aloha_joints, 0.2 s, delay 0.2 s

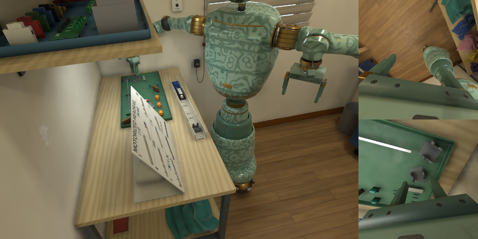R joints 113 109 -120 87 111 -90 21, 239 -671 67, 0 -1 -100, -26 -97 1, 54. L joints 107 91 -84 133 146 -127 88, 310 385 247, 0 1 -100, 0 -100 -1, 110. Torso joints 345. Base. Camera 1182 462 735, -61 -50 -61, -59 80 -6
[1.860, 1.583, -1.470, 2.317, 2.545, -2.225, 1.544, 1.00, 1.970, 1.911, -2.088, 1.516, 1.945, -1.567, 0.363, 0.49, 0.345, 0.000, 0.000, 0.000]

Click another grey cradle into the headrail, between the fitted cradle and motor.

[1.861, 1.584, -1.468, 2.317, 2.550, -2.229, 1.547, 1.00, 2.015, 1.874, -2.261, 1.460, 1.911, -1.394, 0.294, 0.49, 0.345, 0.000, 0.000, 0.000]
